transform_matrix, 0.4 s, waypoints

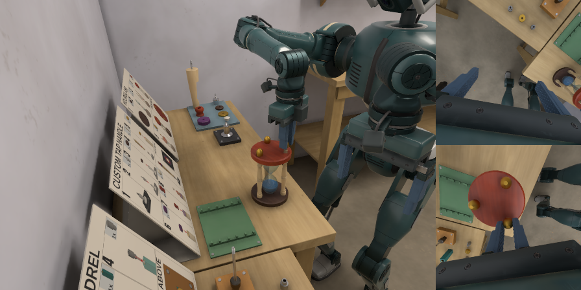R 443 -39 1018, 0 0 -100, -98 -19 0, 18. L 519 237 1080, 1 0 -100, 0 -100 0, 110. Base. Camera 946 418 1423, -46 -72 -52, -82 57 -7
right matrix: 0.193 -0.981 0.005 0.443 -0.981 -0.193 -0.004 -0.039 0.005 -0.004 -1.000 1.018; gripper: 0.018
left matrix: 1.000 0.000 0.007 0.519 -0.001 -1.000 0.001 0.237 0.007 -0.001 -1.000 1.080; gripper: 0.110
base: 0.000 0.000 0.000

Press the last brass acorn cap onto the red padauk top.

right matrix: 0.193 -0.981 0.006 0.443 -0.981 -0.193 -0.004 -0.039 0.005 -0.005 -1.000 1.015; gripper: 0.000
left matrix: 1.000 0.000 0.007 0.519 0.000 -1.000 0.001 0.237 0.007 -0.001 -1.000 1.080
